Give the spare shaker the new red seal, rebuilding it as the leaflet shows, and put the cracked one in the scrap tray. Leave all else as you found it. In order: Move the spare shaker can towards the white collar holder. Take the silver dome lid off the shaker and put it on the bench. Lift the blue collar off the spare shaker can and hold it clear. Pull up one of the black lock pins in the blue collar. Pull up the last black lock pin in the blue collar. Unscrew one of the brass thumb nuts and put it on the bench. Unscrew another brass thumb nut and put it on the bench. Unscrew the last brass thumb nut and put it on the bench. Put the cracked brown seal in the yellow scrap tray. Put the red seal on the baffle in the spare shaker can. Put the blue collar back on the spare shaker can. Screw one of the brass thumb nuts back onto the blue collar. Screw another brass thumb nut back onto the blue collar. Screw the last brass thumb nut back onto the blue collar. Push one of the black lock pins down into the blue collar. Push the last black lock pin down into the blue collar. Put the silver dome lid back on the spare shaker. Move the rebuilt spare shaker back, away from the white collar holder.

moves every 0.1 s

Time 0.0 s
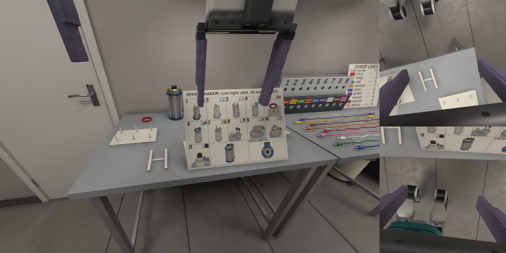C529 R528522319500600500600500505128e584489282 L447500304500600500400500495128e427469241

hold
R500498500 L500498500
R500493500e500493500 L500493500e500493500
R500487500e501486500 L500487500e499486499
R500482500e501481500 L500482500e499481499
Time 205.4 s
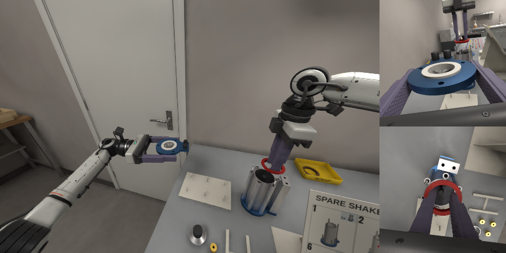C529 R573579329500600500478500403026e623516274 L493578351600500499499500400101e416584278

R487500509500497500500 L499500500 B499500486
R487500508500497500500 L498500500 B499500487
R488500508500497500500 L498500500 B498500487
R488500507501498501500 L498499499 B498500488
R489499506501498501500 B499500489
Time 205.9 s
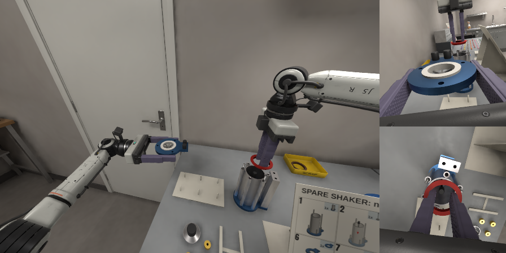C529 R566579334500600500483500401026e617515279 L492578351600500499499500400101e416584277

R490500506500497500500 L498499500500499500500 B499500490
R490500506 B499500490
R491500504500498500500 L498500500 B499500491
R492500504500498500500 L498499499 B499500493
R493500505500498500500 L498499500 B499500494
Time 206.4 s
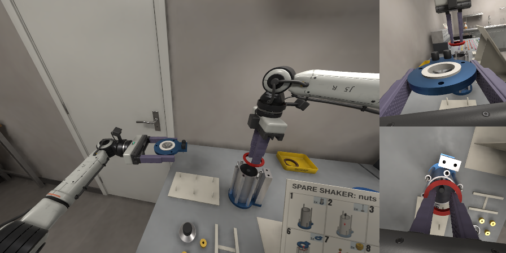C529 R561579337500600499487499401026e613514283 L491578351600501500500500400101e415584277

R493499504 L497499500500499499500 B499500495
R494500502501499500500 L498499499 B500500496
R495500502501499500500 L498500499 B500500497
R497500502500499500500 L498500500
R497500501 L497500500 B500500499
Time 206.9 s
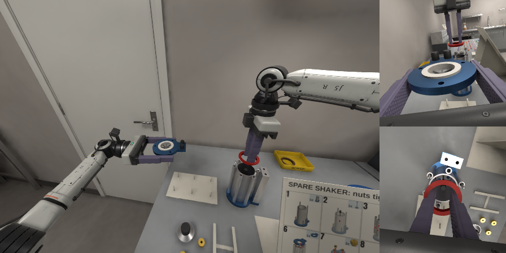C529 R558579338500600500490500401026e610514285 L490578351600500501501499400101e414585276

R496500501500499500500 B500500498
R496500502 L500499500 B499500496
R496500503500499500500 L503499500 B499500493
R495500503 L505499500 B499500490
R494500504500498500500 L506500500500501500500 B498500487
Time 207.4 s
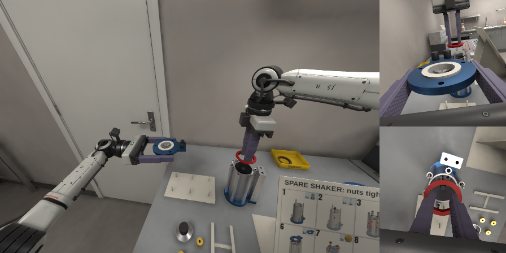C529 R555579340500600500491500400026e608514287 L491578351600500501501500400101e414585276

R492500505 L507500501 B498500485
R489499505500498500500 L506499500500501500500 B498500483
R487499507500497500500 L505499500500501500500 B498500481
R485500508500496500500 L504500501500501500500 B498500479
R484500508501496500500 L504500500 B497501478
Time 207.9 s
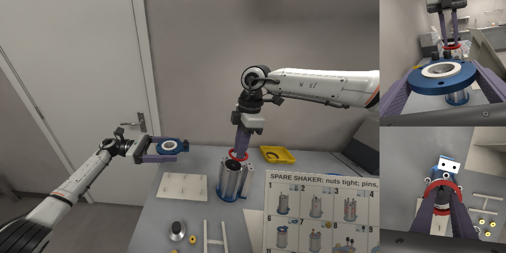C529 R549579343500600499497499400026e602514290 L494578352600500499499499400101e417584278

R482500508501496500500 L503499500 B497501478
R480500507500496500500e481497508 B497500478
R480500508500496501500 L501499500 B498500479
R481500508500496501500 L501500500 B498500480
R480500507500496500500 B498500480
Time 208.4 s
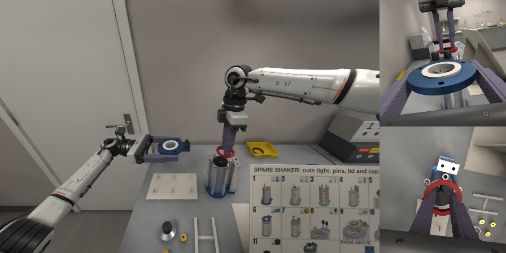C529 R538579347500600499505499400026e592513295 L495578352600500499499499400101e417584278

R481500506501496500500 L498500499 B498500482
R483500505501496500500 L497499499 B498500484
R483500505500497500500 L496499500 B498500486
R484500504500497500500 L495499500500499500500 B498500489
R487500503500497500500 L494500500 B499500492
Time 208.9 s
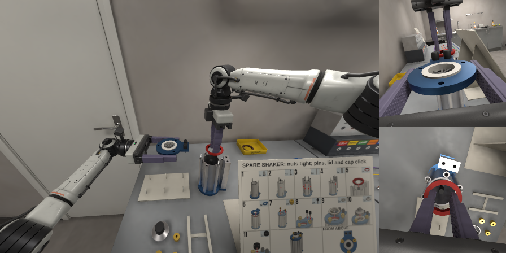C529 R528579350500600499512499401026e582514298 L493578351600500499499499400101e416584277

R489499502500498500500 L494500499500499500500 B500500494
R492500501501498500500 L494499499500499500500
R494500501 L494499499500499500500
R495499501500499500500 L495499499500499500500
R496500500 L496500500
